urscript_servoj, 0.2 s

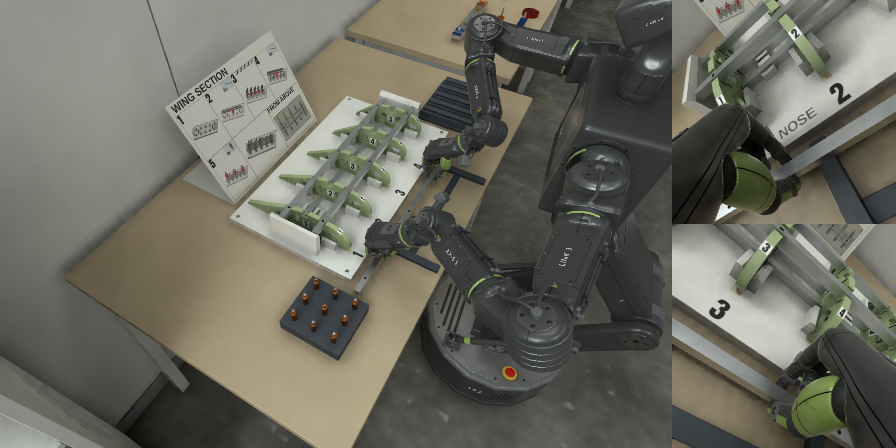R joints 90 10 -110 124 47 -95 125, 361 7 7, 1 -1 -100, 99 -11 1, 1, tips 15 35 124, 16 58 125, 6 44 72, -10 40 63, -21 39 57. L joints 77 85 -97 131 43 -51 58, 392 315 8, 1 0 -100, -100 10 -1, 1, tips 15 -35 124, 16 -59 125, 6 -43 72, -10 -40 65, -21 -39 58. Torso joints 376. Base. Camera 239 909 884, 26 -56 -78, -90 -43 0
servoj([1.5707, 0.1800, -1.9202, 2.1655, 0.8263, -1.6571, 2.1765]) # right
rq_move(252) # right
set_thumb([0.015, 0.035, 0.124]) # right
set_index([0.016, 0.058, 0.125]) # right
set_middle([0.006, 0.044, 0.072]) # right
set_ring([-0.010, 0.040, 0.063]) # right
set_little([-0.021, 0.039, 0.057]) # right
servoj([1.3365, 1.4904, -1.7006, 2.2905, 0.7481, -0.8822, 1.0054]) # left
rq_move(252) # left
set_thumb([0.015, -0.035, 0.124]) # left
set_index([0.016, -0.059, 0.125]) # left
set_middle([0.006, -0.043, 0.072]) # left
set_ring([-0.010, -0.040, 0.065]) # left
set_little([-0.021, -0.039, 0.058]) # left
set_torso([0.376])
set_base([0.000, 0.000, 0.0000])

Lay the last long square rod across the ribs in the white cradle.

rq_move(255) # right
set_thumb([0.018, 0.056, 0.116]) # right
set_index([0.020, 0.037, 0.116]) # right
set_middle([0.006, 0.044, 0.069]) # right
set_ring([-0.010, 0.040, 0.061]) # right
set_little([-0.020, 0.039, 0.055]) # right
rq_move(255) # left
set_thumb([0.017, -0.055, 0.117]) # left
set_index([0.020, -0.039, 0.117]) # left
set_middle([0.006, -0.043, 0.070]) # left
set_ring([-0.010, -0.040, 0.062]) # left
set_little([-0.020, -0.039, 0.056]) # left
set_base([0.000, 0.000, 0.0001])
